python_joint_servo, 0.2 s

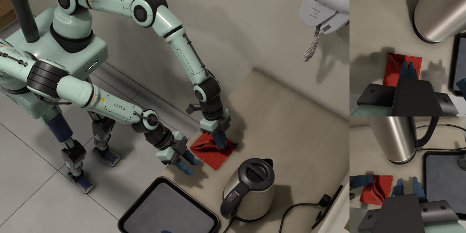R joints -8 58 9 82 -111 21 92, 625 -9 844, 68 14 -72, 21 -98 0, 28. L joints -1 63 -1 60 -22 30 10, 643 139 809, 42 -11 -90, -6 -99 9, 3. Torso joints 339. Camera 932 -487 2010, -33 43 -84, 78 62 0
right.servo_j([-0.137, 1.020, 0.149, 1.435, -1.931, 0.363, 1.602])
right.gripper.move(0.028)
left.servo_j([-0.021, 1.092, -0.024, 1.051, -0.378, 0.521, 0.170])
left.gripper.move(0.003)
torso.move(0.339)

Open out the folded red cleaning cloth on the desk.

right.servo_j([-0.132, 1.012, 0.148, 1.444, -1.933, 0.360, 1.602])
left.servo_j([-0.132, 1.184, -0.143, 0.941, -0.417, 0.553, 0.292])
left.gripper.move(0.001)
